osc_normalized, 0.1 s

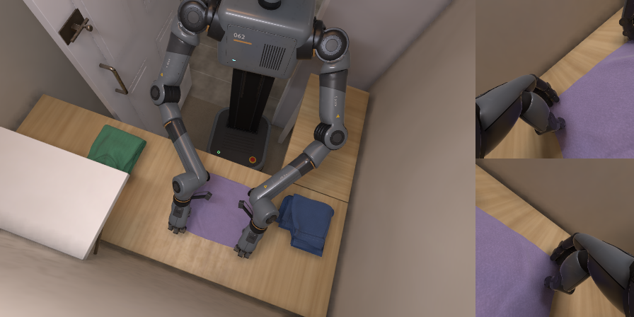R 675 -138 818, 1 4 -100, 99 -14 1, 35, tips 17 21 123, 26 73 125, 6 73 125, -15 73 121. L 702 103 817, 2 -4 -100, -98 21 -3, 35, tips 17 -21 124, 26 -72 125, 6 -73 125, -15 -73 121. Base. Camera 749 6 1887, -34 1 -94, -21 98 8

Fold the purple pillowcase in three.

[0.001, 0.000, -0.004, 0.000, 0.000, 0.000, 0.27, 0.000, 0.000, 0.000, 0.000, 0.000, 0.000, 0.000, 0.000, 0.000, 0.000, 0.000, 0.000, 0.002, 0.001, -0.006, 0.000, 0.000, 0.000, 0.29, 0.000, 0.000, 0.000, 0.000, 0.000, 0.000, 0.000, 0.000, 0.000, 0.000, 0.000, 0.000, 0.000, 0.000, 0.000]
